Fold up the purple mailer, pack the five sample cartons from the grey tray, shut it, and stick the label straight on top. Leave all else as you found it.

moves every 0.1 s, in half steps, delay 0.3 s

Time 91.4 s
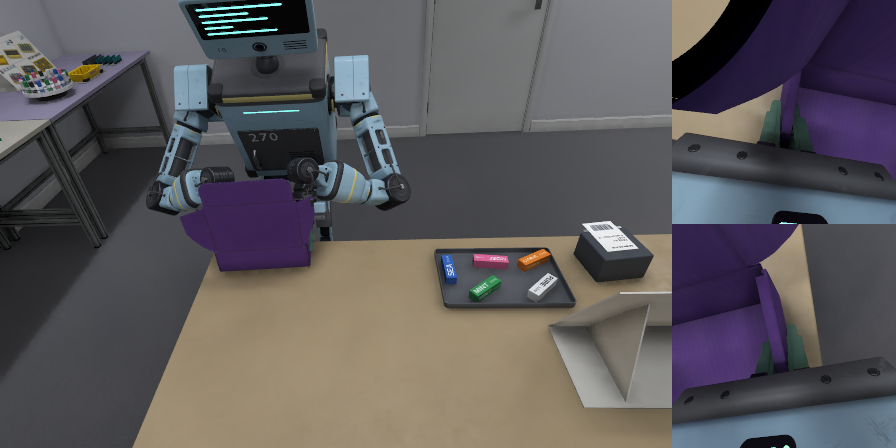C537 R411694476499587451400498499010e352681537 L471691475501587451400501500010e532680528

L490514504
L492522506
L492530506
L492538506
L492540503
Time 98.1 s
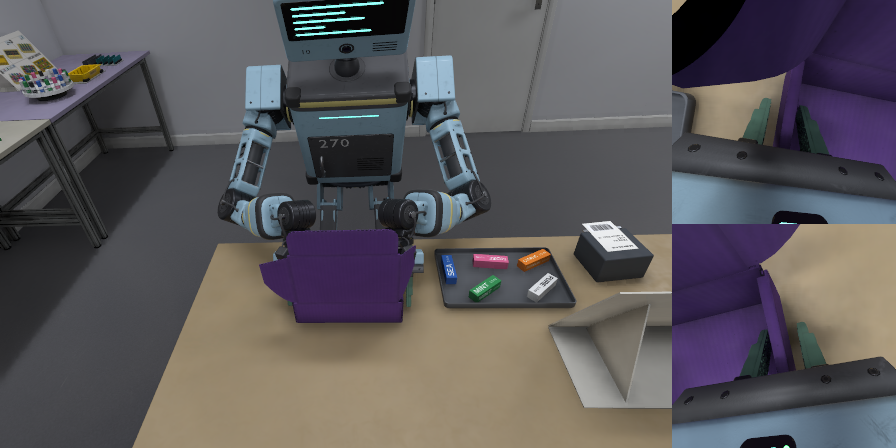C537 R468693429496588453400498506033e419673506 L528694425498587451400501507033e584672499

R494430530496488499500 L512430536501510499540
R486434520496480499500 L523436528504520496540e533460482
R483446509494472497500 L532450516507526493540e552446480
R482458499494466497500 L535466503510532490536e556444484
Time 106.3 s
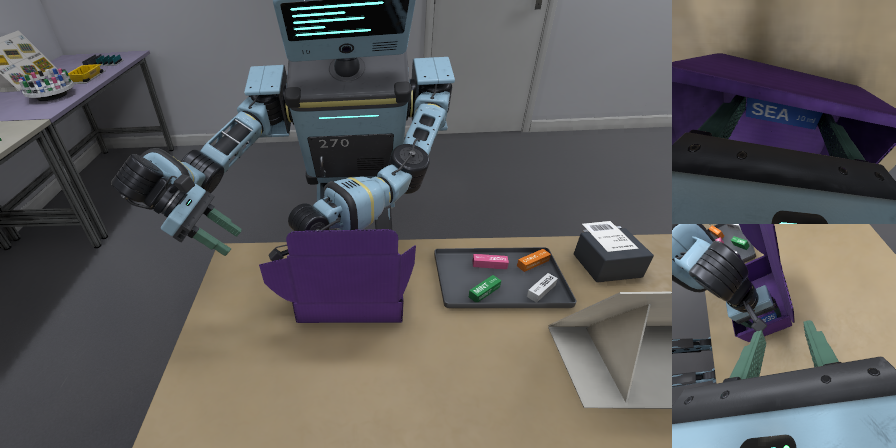C537 R442637420572568490481505402049e404635494 L479694436500600500504500600091e538636486

L500454500
L504410501e517450485
L523404505
L548426510
L577458515
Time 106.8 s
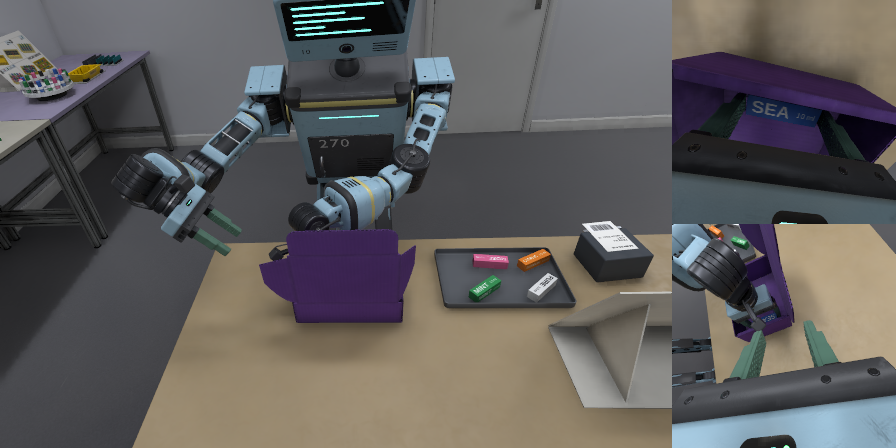C537 R442637420572568490481505402049e404636494 L479690436500600500504500600091e539634485

L597486517
L607500518
L608500520
L607500518e608508509
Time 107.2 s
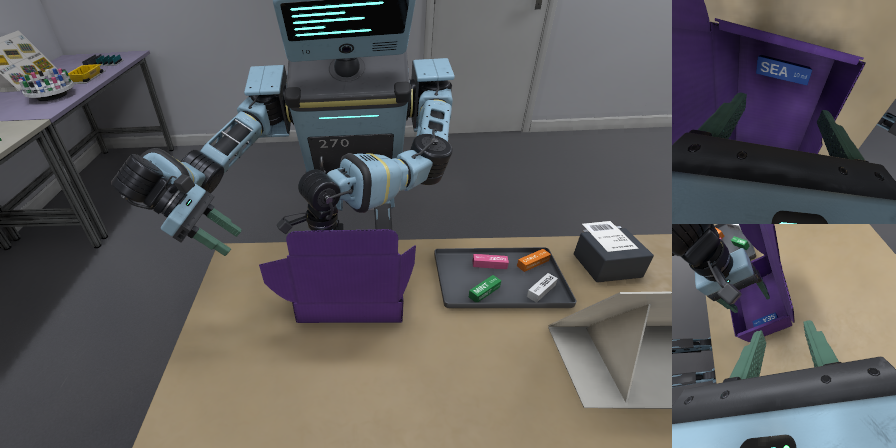C537 R442637420572568490481505402049e404636494 L489674438500600499504501600091e553628480

L607500516e602502514
L608500511
L608502506
L608502500501498499500
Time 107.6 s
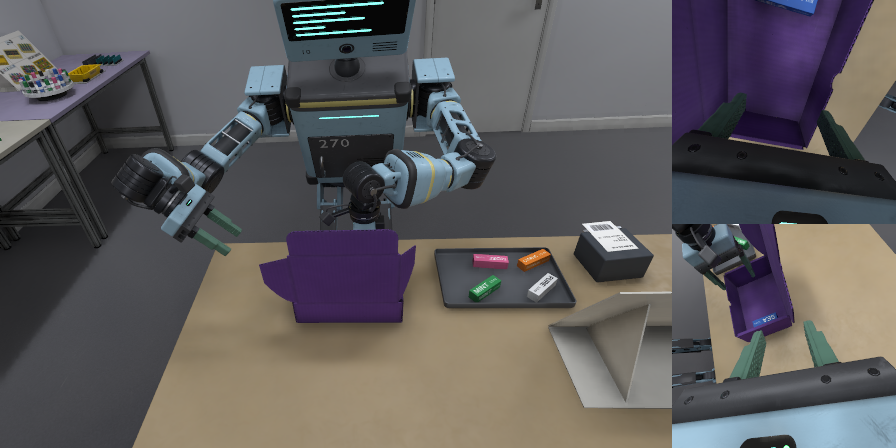C537 R442637420572568490481505402049e404635494 L513673442500600499504501600091e578631480

L607502497501496499460
L607504494500488500460
L607506492500480500460e570496539
L606508487500472500473e563492538
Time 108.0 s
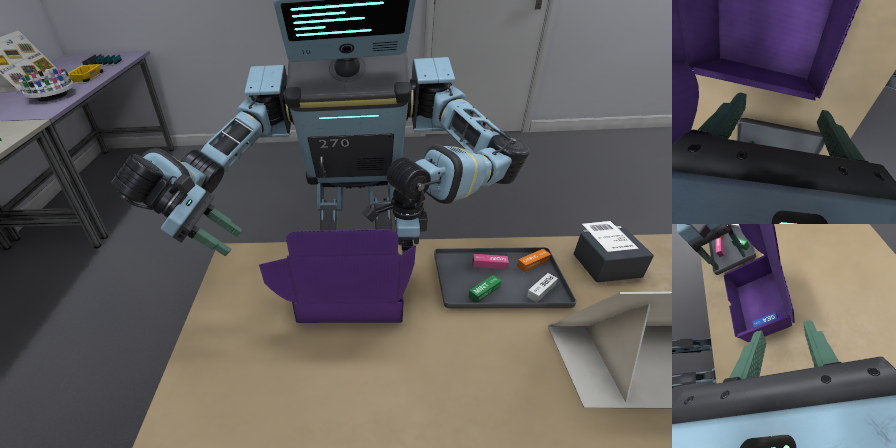C537 R442637420572568490481505402049e404636494 L536673444500600500504500600091e599632486

L606512485500466500500
L606514485501464499500
L604512483500464500500
L604512483500464500500
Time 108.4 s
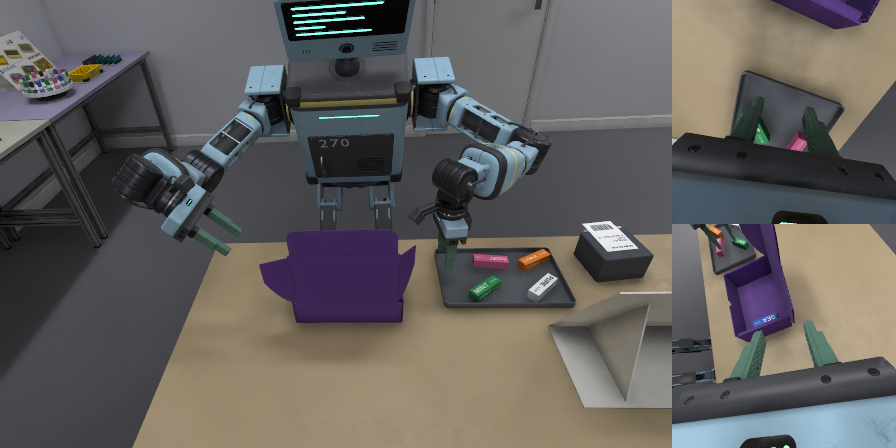C537 R442637420572568490481505402049e404636494 L560674442500600499489501599044e615632495

L606512485500464500500
L606514485500464500500
L606514485500464500500e525494526
L604512483500464500500e519490521
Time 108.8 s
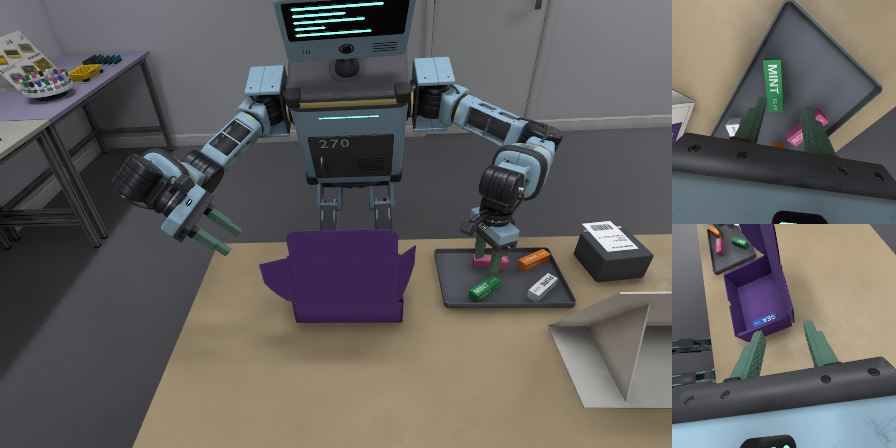C537 R442637420572568490481505402049e404636494 L583677439500600500462500593044e624632503

L596510486500466500500
L559506493500480500500
L520502497500494497500
hold
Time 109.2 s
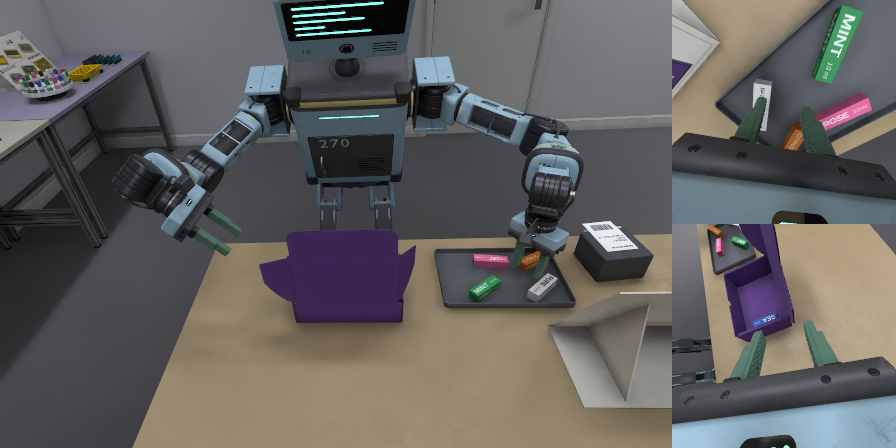C537 R442637420572568490481505402049e404635494 L607680436499600500438499579044e630631509

hold
hold
hold
L503532500500506500500
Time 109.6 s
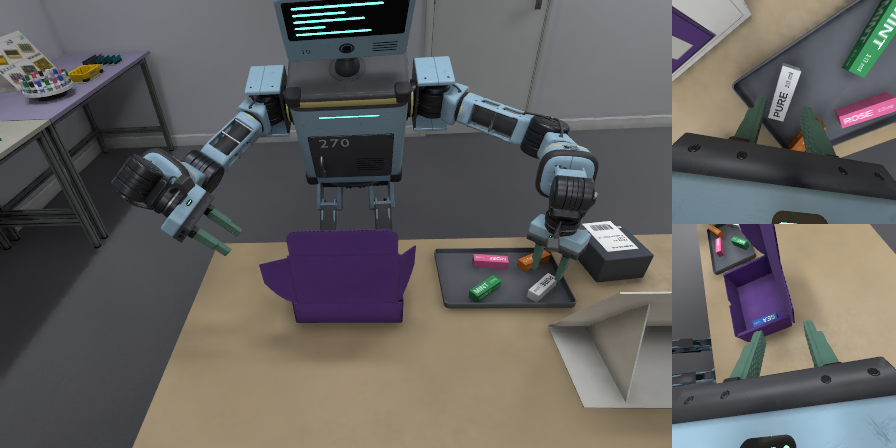C537 R442637420572568490481505402049e404635494 L615681435500600500431500573044e630631509

L506560497500512500500
L504562498
L501546499499504501500
L500526500
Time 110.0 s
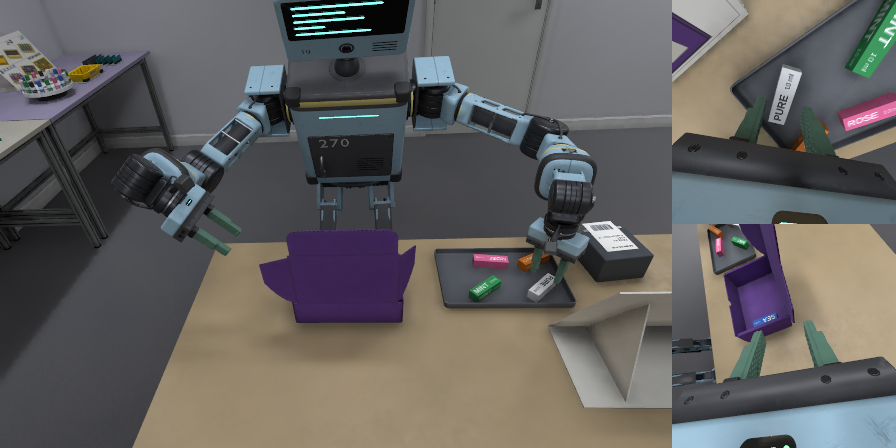C537 R442637420572568490481505402049e404635494 L615686435500600500434500575044e630632509

L500508500500500500500
L500500500
L500500500500500500476
hold
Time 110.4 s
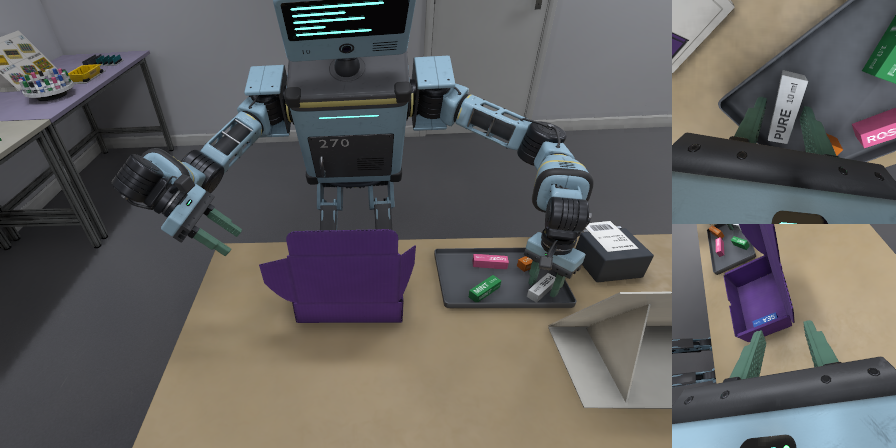C537 R442637420572568490481505402049e404635494 L616694434500600500436500577044e630636510

hold
hold
hold
L500500500500500500494
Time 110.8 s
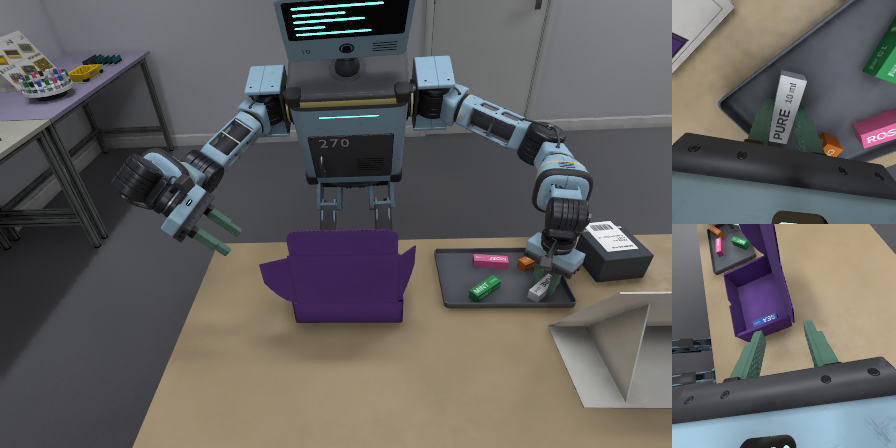C537 R442637420572568490481505402049e404635494 L615694434500600500436500577025e630636510

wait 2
L494464500500498500500
L482434502500494500500
L448440506500482500500
L414464509500470500500e488490483
L398474508500464500500e481494476
L396478508501464501500e475500474
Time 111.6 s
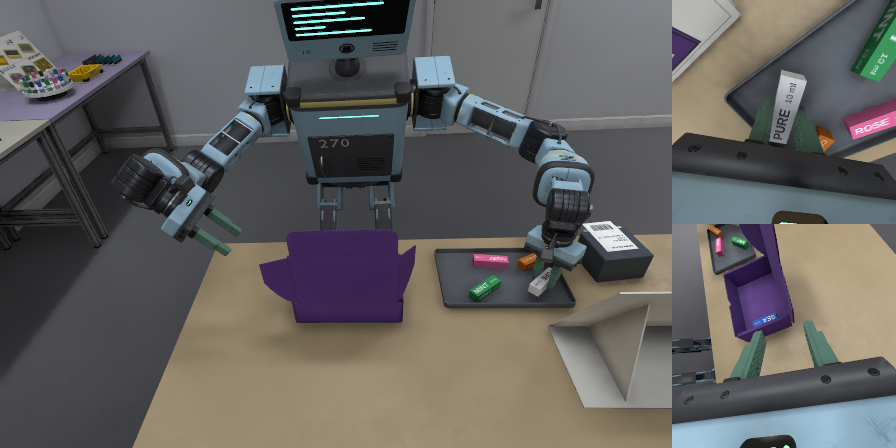C537 R442637420572568490481505402049e404635494 L614687435500600500434500575025e630634510

L394480510501464501500e468502467
L394478510501462501500
L394480510501462501500
L394480510500464500500
